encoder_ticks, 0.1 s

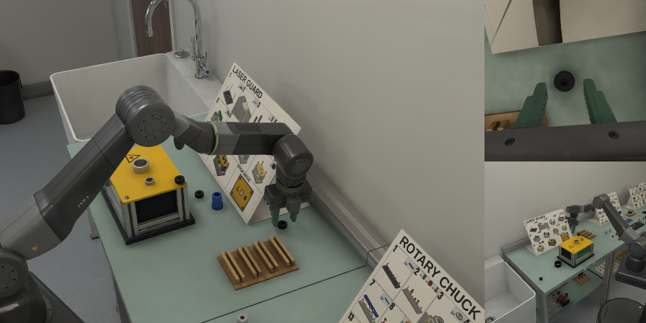R joints 19 62 46 11 72 -86, 703 -244 916, 7 16 -98, 90 -43 0, 41. Torso joints 477. Base. Camera -224 -1004 1923, 59 58 -57, 69 -72 -1
2260,2752,2566,2168,2863,1064,41,477,0,0,2048

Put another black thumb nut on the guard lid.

2256,2764,2572,2169,2844,1065,41,477,0,0,2048
